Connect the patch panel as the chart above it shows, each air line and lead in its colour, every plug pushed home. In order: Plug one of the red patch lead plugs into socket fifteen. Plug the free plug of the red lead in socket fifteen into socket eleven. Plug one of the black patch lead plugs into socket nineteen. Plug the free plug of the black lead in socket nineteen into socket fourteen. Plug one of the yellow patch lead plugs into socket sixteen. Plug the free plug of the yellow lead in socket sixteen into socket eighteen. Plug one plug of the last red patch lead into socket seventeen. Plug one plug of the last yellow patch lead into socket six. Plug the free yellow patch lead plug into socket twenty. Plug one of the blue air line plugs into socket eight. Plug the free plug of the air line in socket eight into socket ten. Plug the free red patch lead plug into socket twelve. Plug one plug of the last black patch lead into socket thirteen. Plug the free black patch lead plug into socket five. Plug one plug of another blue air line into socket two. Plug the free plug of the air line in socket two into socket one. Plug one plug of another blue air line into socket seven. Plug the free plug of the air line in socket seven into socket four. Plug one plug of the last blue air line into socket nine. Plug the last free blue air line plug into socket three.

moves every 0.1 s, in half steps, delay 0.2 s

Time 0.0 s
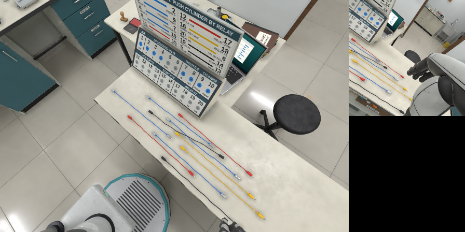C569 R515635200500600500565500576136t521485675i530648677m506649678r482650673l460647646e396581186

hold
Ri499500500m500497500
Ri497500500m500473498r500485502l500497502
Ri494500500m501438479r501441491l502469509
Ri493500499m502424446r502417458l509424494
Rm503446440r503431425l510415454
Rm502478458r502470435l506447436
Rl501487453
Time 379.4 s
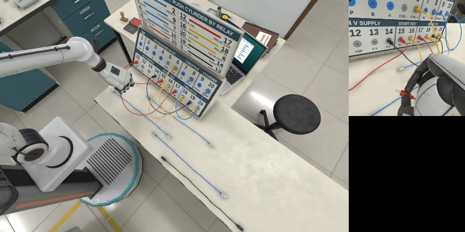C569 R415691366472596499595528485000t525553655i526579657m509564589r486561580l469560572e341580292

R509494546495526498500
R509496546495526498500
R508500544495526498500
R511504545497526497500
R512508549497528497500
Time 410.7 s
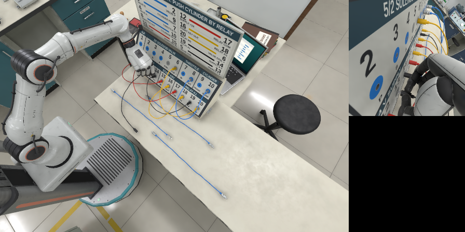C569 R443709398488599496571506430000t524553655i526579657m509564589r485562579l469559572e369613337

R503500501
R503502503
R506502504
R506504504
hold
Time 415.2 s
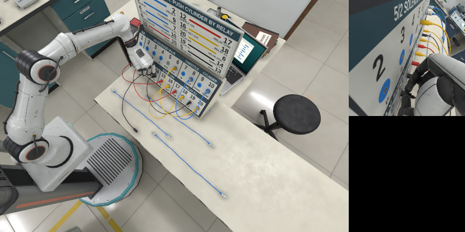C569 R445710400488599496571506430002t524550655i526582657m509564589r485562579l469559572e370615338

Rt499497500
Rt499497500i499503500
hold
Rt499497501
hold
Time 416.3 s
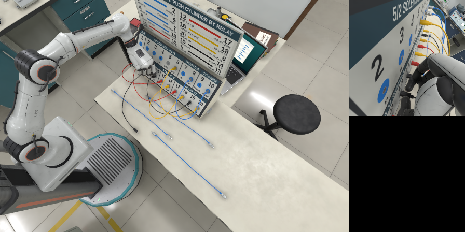C569 R444709399488599496571506430006t524547655i525584656m509564589r485562579l469559572e369614338

R495492491
R495490491t500502500
R495488493t501503499i500499499m500498507r500499502l500499502
R497488493t501503499m500499508r500497509l501497508
R497490493m500499508r500498506l501498505
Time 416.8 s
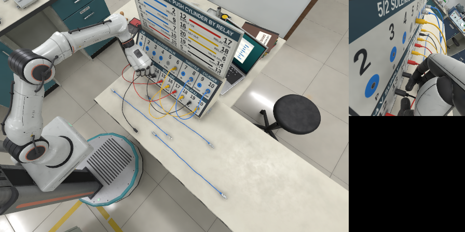C569 R442708397488599496571506430008t523546655i525586658m509564589r485562579l469559572e368611336

R497490493i500499499m500499509r500498509l501498508
R496490495r500498507l501499506
Rr500498505
Rm499501503r500500503
Rl500500501
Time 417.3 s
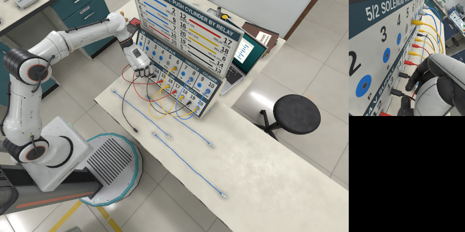C569 R442705396488599496571506430003t524549655i525585657m509561603r486557592l470556583e367609335

Rr500500501
R499488496t500498500i500502500m500500501
R499468492
R496454478499506498500t500498500
R492454456500514496500
R490460442502520493500
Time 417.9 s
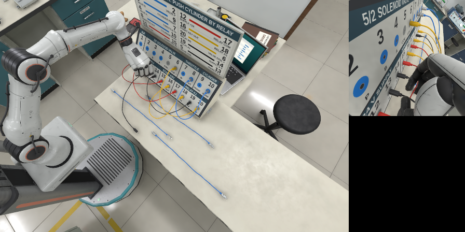C569 R441701395489599496571506430006t524547655i525587657m509562605r486557594l470556584e366607333

R490470435502524493500
R489480433500526494500
R489486432499528492500
R489488432499528492500
R489490432499528492500
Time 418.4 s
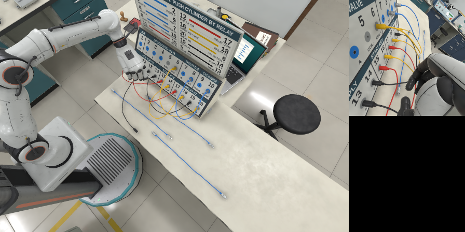C569 R439693380495600500555503417006t524546655i525587657m509562605r486557594l470556584e362597322

R492492435499526492500
R492496439499526492500
R490500442499528492500
R491502443499528492500
R490502446497526493500
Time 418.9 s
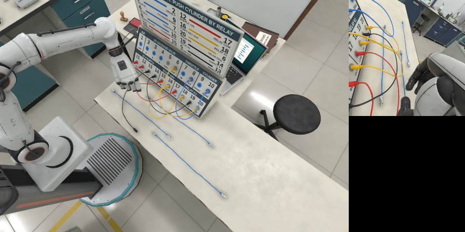C569 R436691362504600501532500405006t524546655i525587657m509562605r486557594l470556584e358591314

R490506446496526491500
R491510448496526491500
R491512450496528491500
R492512452496526491500
R491514454496526491500
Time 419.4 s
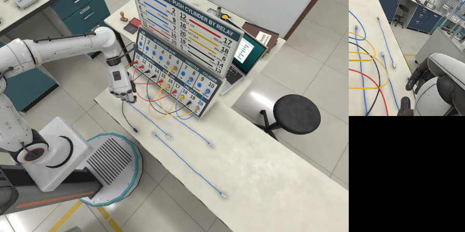C569 R434692349512599499510498401006t524546655i525587657m509562605r486557594l470556584e357589310

R492516456496526491500
R492518456496526491500
R492520456496526491500
R492520458496526491500
R493522460496526491500
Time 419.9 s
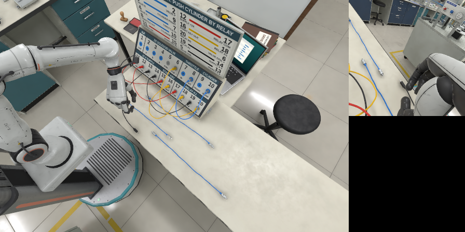C569 R433697337521598492484495401006t524546655i525587657m509562605r486557594l470556584e358588308

R494522462496526491500
R494522462496526491500
R494524462496526491500
R494528462496526491500
R494528462496526491500
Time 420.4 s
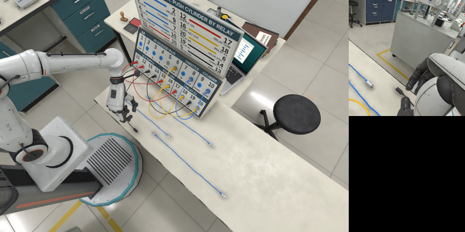C569 R431704324528594482457495410006t524546655i525587657m509562605r486557594l470556584e362590308

R494528462496524491500
R491534461496524491500
R493546466497522493500
R496560474498518494500
R498560484499510496500
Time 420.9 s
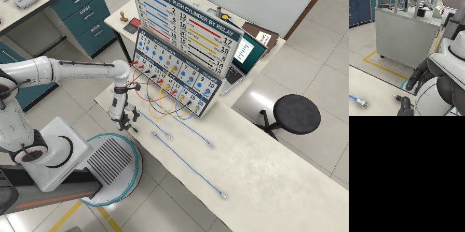C569 R429713313531591471437497423006t524546655i525587657m509562605r486557594l470556584e367593309

R497544493502504499500
R497524499
R498506501
R497500499
hold
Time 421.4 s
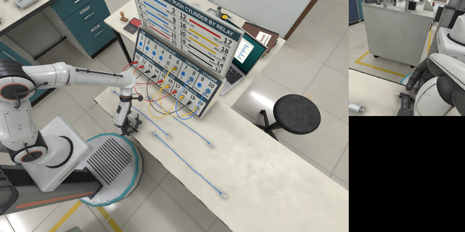C569 R429725311531590469431498428007t524546655i525587657m509562605r486557594l470556584e373597313

hold
R501500497
R501502497499498498500
R500504496
R500504496501498497500
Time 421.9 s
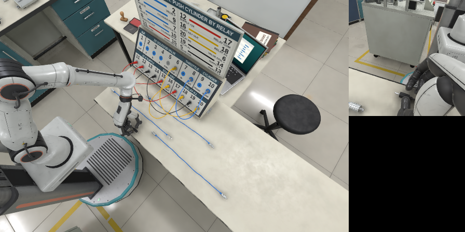C569 R429725311530590469431498427007t524546655i525587657m509562605r486557594l470556584e373597312

R500506496
R499506498
R498504501
R498502501
hold
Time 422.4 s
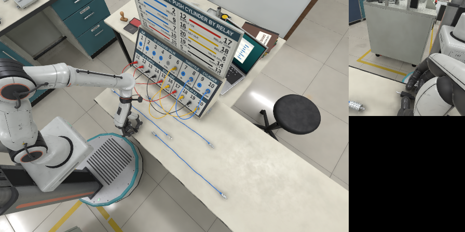C569 R430727310532590470432499426007t524546655i525587657m509562605r486557594l470556584e373597313

R499500498
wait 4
R499500498
hold
R499502498
hold
hold
hold
Rt500505500i500495500
hold
Ri500495500
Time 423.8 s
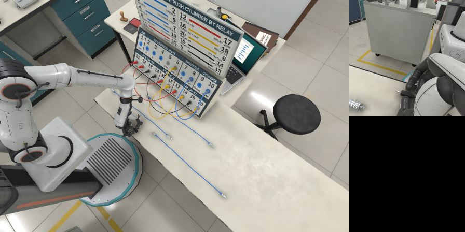C569 R430728310532590470432500426006t524547654i525587657m509562605r486557594l470556584e373597313

Rt500503500i501495500
Rt500499500i500499499
Rt500501499i500497498m500500498r500500498l501500498
Rt500504498i500496497m500500495r500500496l501501496
Rr500500496
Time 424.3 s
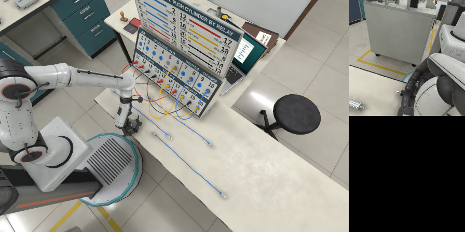C569 R430728310532590470432500426000t525551654i526582657m509561605r486557594l470556584e373597313

Ri501496499m500500495r500500496l501501496
Rt500502500i500498500m500500496r500501496l501501497
Rm500500496r500501496l500501497
Rm500500496r500501496l500500497
Rt500503499i500497499m500500496r500501497l500501497
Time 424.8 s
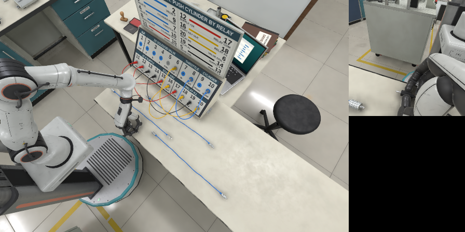C569 R430728310532590470432500426000t525551654i526581656m509562598r486558587l470557578e373597313

R499496498t500506497i501494497m500501497r500501497
R499494498t501510496i502490495r500502498
R499490498t501511495i502490494m500501498r500502498l500500498
R497484499t501506497i501494497m500501497r500501497l500501498
R498480501t501505498i501495498m500501497r499501497l500501498
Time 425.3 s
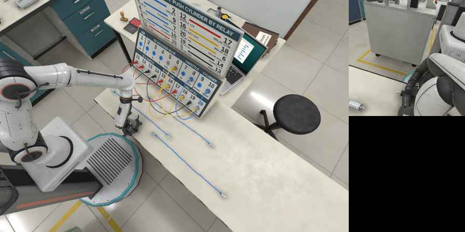C569 R430727310532590470432499426000t524552654i526580656m509563593r486559583l470559575e373597313

R500480500r499501498
R499484498
hold
Rt501507497i501494497r500501499
hold
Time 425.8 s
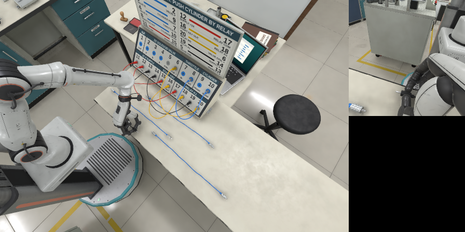C569 R429723310532590470432500426000t525552654i526580656m509564589r485561580l469560573e371595311

hold
R505482502499494503500
R510462509500488504500
R514444514500482506500i501493497
R515436516499478509500t501509497i501492496
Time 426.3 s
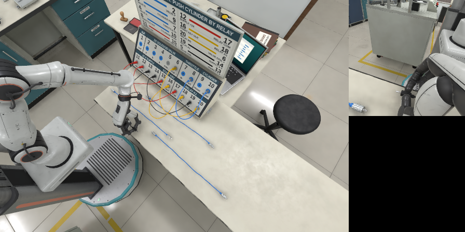C569 R430720311532590471435498424000t525552654i526580656m509564589r486561579l469560572e370595311

R516436520497478510500t502510496i502490495
R519440523497476510500t502512495i502489494
R521446526495474508500t502513494i503488494
R519452527493474509500t502514493i503486493
R517456528491476510500
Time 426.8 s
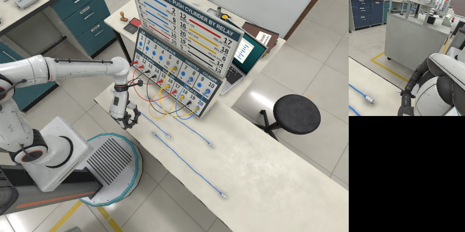C569 R435704317529593477453493412000t525553654i526580656m509564589r486561579l469560572e364590307

R517456528490476508500t502515493
R516458526492474507500
R516460526493474509500
R517462528493476509500
R517464528490476508500
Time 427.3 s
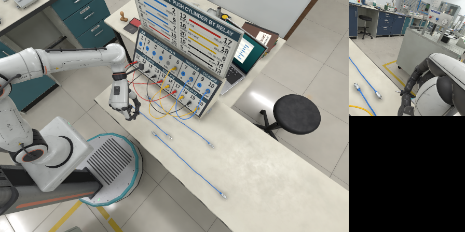C569 R440692324526594477477483404000t525553654i527579657m509564589r486561579l469560572e361589308

R517466528490474508500
R517466528492474507500
R517466528492474507500
R517468528490476508500
R516470530490476506500
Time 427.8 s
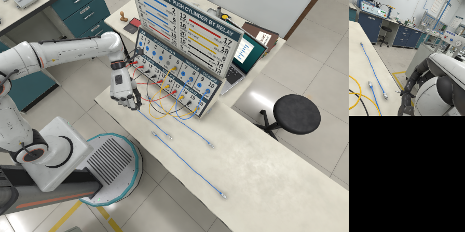C569 R445682332523594475502474403000t525553654i527580657m509564589r486561579l469560572e360590310

R516472530491474505500
R514474531490474506500
R515476533489474504500
R517478534489474504500
R517478532491476504500
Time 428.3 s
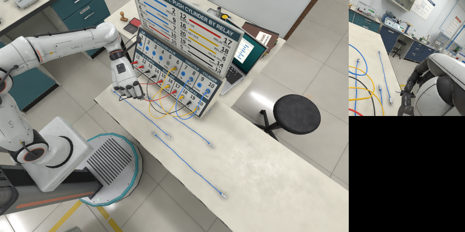C569 R449674341522593471527466410000t525553654i527580657m509564589r486561579l469560572e359590313

R515480533491476504500
R514484535491474504500
R516486537488474502500t502513493i501487493m500500499
R516486535488474502500t503514493i502486493
R516488537490474502500i502486493
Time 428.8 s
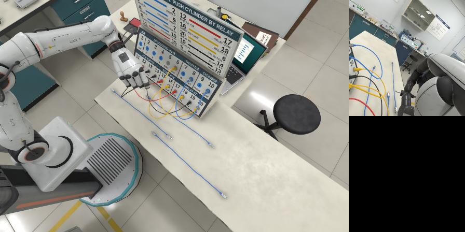C569 R454669351525591467549459423000t525553654i527580657m509564589r486561579l469560572e359592316

R516492537489474500500
R517496538487474501500
R516496541489474500500
R518498540489474500500
R518502542489476500500
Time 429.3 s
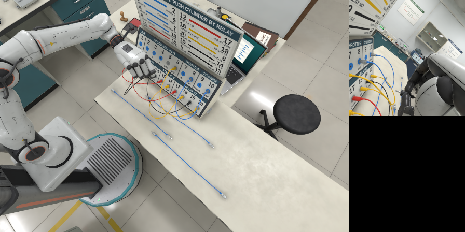C569 R460667363532587462568451445000t525553654i526579657m509564589r486561579l469560572e358594320

R522508547490476502500
R524514551490474502500
R526526550491476499500
R526536550493482498500
R528544549496486500500
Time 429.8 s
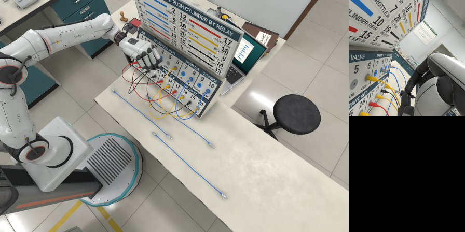C569 R467670376539583460579448468000t526553654i526579657m509564589r486561579l469560572e361598326

R526544546497488499500
R519532533497490499500
R512520519
R505510509502496499500
Rt502513494i503488494
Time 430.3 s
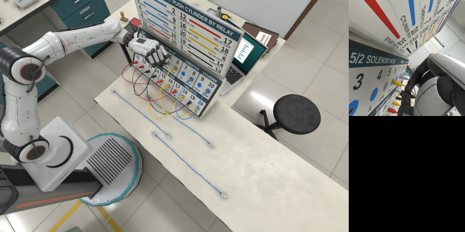C569 R473680387542581460582447478000t526553654i526579657m509564589r486561579l469560572e365606333

Rt501508496i501492496l500500499
Rt501506497i501494497
hold
hold
hold
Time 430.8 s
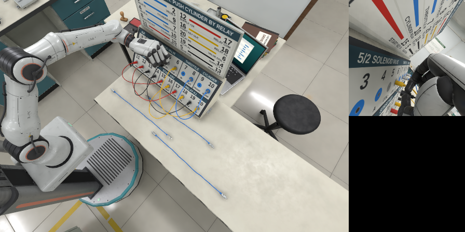C569 R473681388543582461582447478000t525552654i526580657m509564589r486561579l468560572e365607334

hold
hold
R503498501
R506500504
R507502506
R507502508
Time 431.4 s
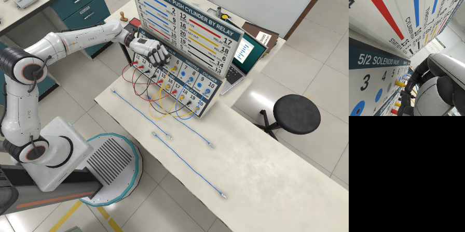C569 R474681388543582461582447478000t525552654i526580657m509564589r486561579l468560572e366608334

R507502506
R505502502
hold
hold
R499498498
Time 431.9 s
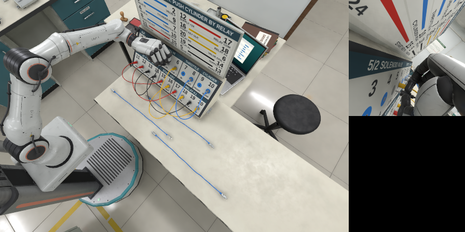C569 R476682390543582461582447478000t525552654i526580657m509564589r486561579l468560572e367610336

hold
R499498498500502500500t501508497i501492496m500500501l501500501
R500498500t502511495i502490494
R501500502t501511495
R503502501i502489494
hold
R502500499
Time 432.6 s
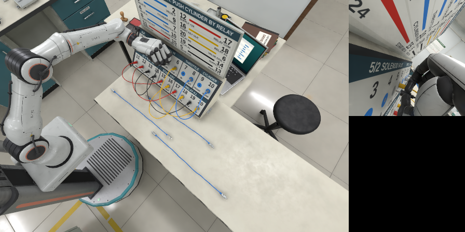C569 R476682391543582461582447477000t525553654i526579657m509564589r486561579l469560572e367611336

R500500500t502511495
R500500500
R502500499
R503500501
hold
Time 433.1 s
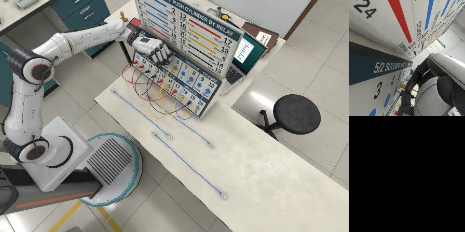C569 R476683391543582461581447477000t525553654i526579657m509564589r486561579l469560572e368612337

hold
hold
hold
R500500500
R501500502
hold
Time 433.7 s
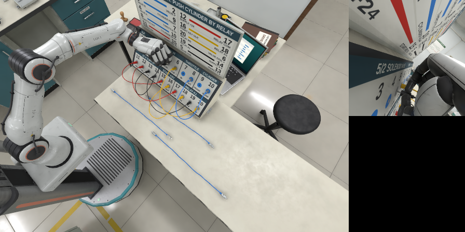C569 R477683392543582461582447477000t525553654i526579657m509564589r486561579l469560572e368612337

R501500502t502514493i503487493
R501500502t502516492i503485492
R501502502t503519491i503483490
R501504504t503521489i503480488
R503504503t504523488i504478487
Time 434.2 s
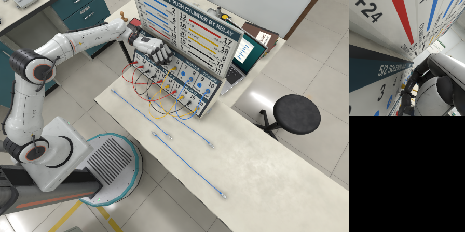C569 R477683392543582461581447477000t525553654i527579657m509564589r486561579l469560572e368613338

R503502501t504523487i504477486
R501504504i503477485m500500499
R501504504
R503506503
R503506503
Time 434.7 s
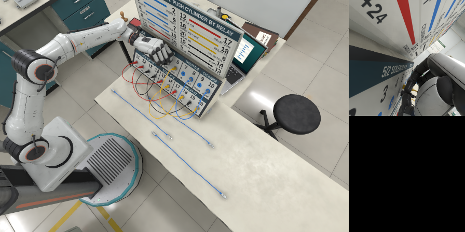C569 R478684393543582461581447477000t524554654i526580657m509564589r486561579l469560572e369614338

R504506505
R504506505
R503506503
R503506503
R503506503
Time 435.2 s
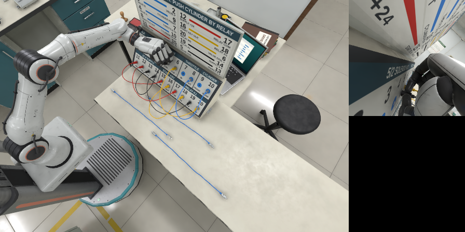C569 R478685394543582461581447477000t524554654i526580657m509564589r486561579l469560572e369615339

R504506505
R504508505498498501500
R504508505
hold
hold
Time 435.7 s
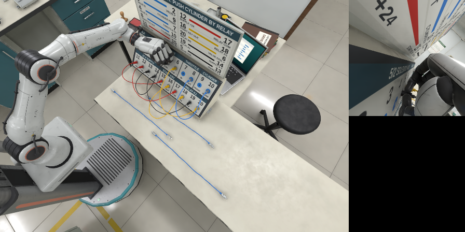C569 R478685394543581461581446477000t523554654i526580657m509564589r486561579l469560572e369616339

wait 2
R503506503
R503504501
R500502500
R499500498
R499500496
R498498494
hold
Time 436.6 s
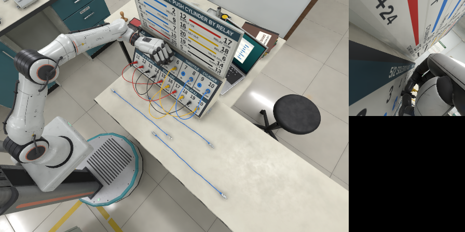C569 R478685394543581461581446478000t524554654i526580657m509564589r486561579l469560572e369615339

Rt503521488i504478486
Rt502517491i503482489m500501499r500501498l500500499
Rt501513493i502486492m500501498l500501498
Rt501514493i500485491m500501499l500500499
R497500499t501517491i499482489r499500500
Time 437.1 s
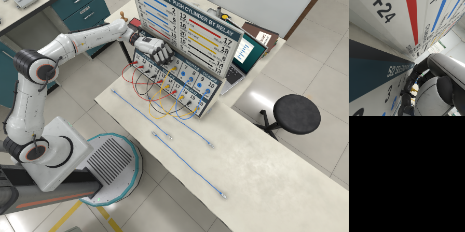C569 R478684393543581461581446478000t525553655i530580658m509565588r486562578l468560571e369615339

Rt503519490i504481488m500499501l501499501
Rt503521488i503478486r500500501
Rt503523486i501476484r500500501l501500501
Rt504523487m500500501
hold
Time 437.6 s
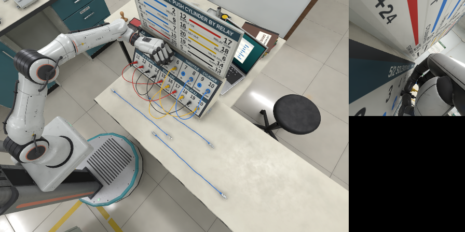C569 R478685394543581461581446478000t524553654i527580657m509564588r486562579l468559572e369615339

hold
hold
hold
R498496494
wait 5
R499498498
hold
hold
hold
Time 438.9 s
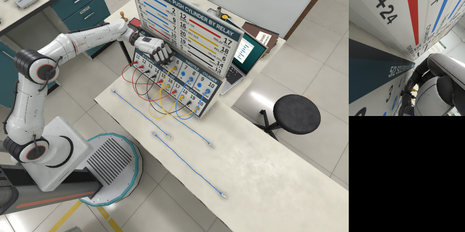C569 R478685394543581461582447478000t524553654i526580657m509564589r485562579l468560572e369615339

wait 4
Rt502517491i503483490
Rt501505498i501495498
Rt500499500i500501500
Rt500498500
Rt500498500i500502500
Rt500498500i500502500
Rt500494500i499507499m500499503r500499502l500499502
Rt500493500m500498509r500497505l501498505
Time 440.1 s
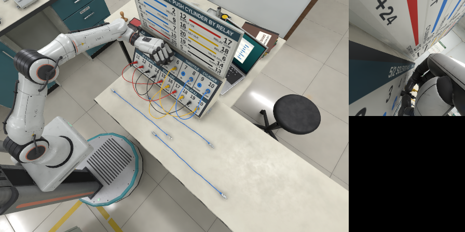C569 R478685394543581461582447478001t524551655i526582658m509564589r485562579l468560572e369615339

Rt500496500i499503499m500497511r500497509l502496506
Rm500499510r500499506l501499505
Rt500501500i500499500m500500503r500500503l500500505
Rt501501500m500500503r500500503l500500504
Rm500500503
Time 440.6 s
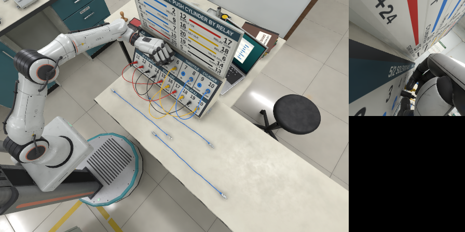C569 R478685394543581461582447478008t524545655i525588657m509561601r486559588l469557579e369615339

Rr500500503l501500502
Rm499501503r500500503l501500502
R497494497
R486480492r500499502l500499501
R475464490l500499501
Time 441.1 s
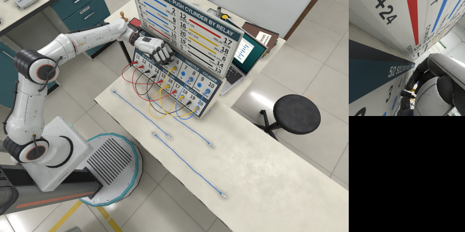C569 R478684394543581461582447478007t525546655i525588657m509561605r486558592l470556584e369615339

R463446488502502499500r500499501
R459442483503504501500
R468448467507512502500
R481462450511520502500
R489474442514524503500
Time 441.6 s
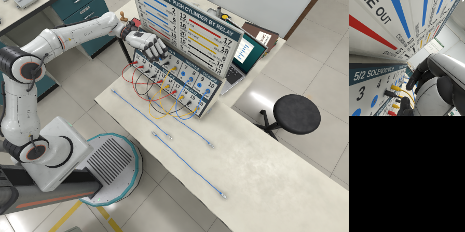C569 R469672389542582462581447473007t525546655i525588657m509561605r486557594l469555585e363605333

R490478442514526503500
R492482441514526503500
R496484439514526503500
R496488439514524503500
R497490441514524503500
